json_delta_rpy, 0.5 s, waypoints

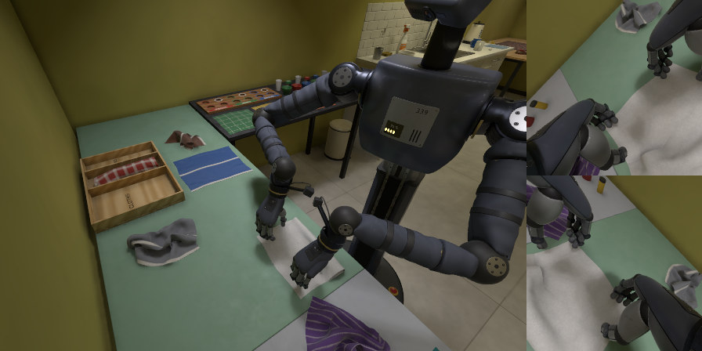R 428 -197 55, -25 7 -97, 97 3 -25, 45, tips 15 17 125, 21 77 125, 4 77 125, -13 78 122, -28 79 109. L 478 -32 58, -25 7 -97, -86 44 25, 44, tips 15 -17 124, 21 -77 125, 4 -76 125, -13 -77 122, -28 -79 109. Base. Camera 890 148 732, -59 -53 -61, -68 74 2

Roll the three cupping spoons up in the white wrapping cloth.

{"right": {"position": {"x": 13.7, "y": -9.4, "z": -38.3}, "rotation": {"roll": -4.0, "pitch": -14.4, "yaw": -1.0}, "thumb": {"thumb_x": 0.1, "thumb_y": 0.2, "thumb_z": 0.0}, "index": {"index_x": 0.0, "index_y": 0.1, "index_z": 0.0}, "middle": {"middle_x": 0.0, "middle_y": 0.1, "middle_z": 0.0}, "ring": {"ring_x": 0.0, "ring_y": 0.2, "ring_z": 0.0}, "little": {"little_x": 0.1, "little_y": 0.2, "little_z": 0.0}}, "left": {"position": {"x": 13.4, "y": -8.4, "z": -42.2}, "rotation": {"roll": -4.2, "pitch": -14.2, "yaw": 0.5}, "thumb": {"thumb_x": 0.1, "thumb_y": 0.1, "thumb_z": 0.0}, "index": {"index_x": -0.1, "index_y": -0.4, "index_z": -0.1}, "middle": {"middle_x": 0.0, "middle_y": -0.1, "middle_z": 0.0}, "ring": {"ring_x": 0.0, "ring_y": 0.1, "ring_z": -0.1}, "little": {"little_x": 0.1, "little_y": -0.2, "little_z": 0.0}}}
